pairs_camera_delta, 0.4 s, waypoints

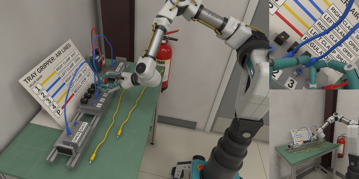R -181 -26 1023, -88 10 47, 23 -78 59, 7, tips 0 -16 198, -2 5 196, -9 2 198. Camera 740, 1 -78 -62

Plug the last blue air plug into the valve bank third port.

position x=+2 y=+2 z=+1 rotation rx=+1.2 ry=+1.0 rz=-1.2 grip=+11 thumb thumb_x=+0 thumb_y=+18 thumb_z=-6 index index_x=-18 index_y=-16 index_z=-11 middle middle_x=+26 middle_y=-12 middle_z=-12
